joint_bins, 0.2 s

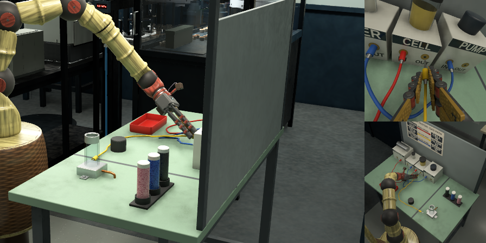R joints -25 11 57 71 -83 46 -78, 728 110 66, 65 -49 -58, -34 -87 35, 13. Torso joints 124. Camera 681 -1843 720, 0 95 -30, 100 1 4

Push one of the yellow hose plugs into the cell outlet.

129 129 127 127 128 128 127 0 128
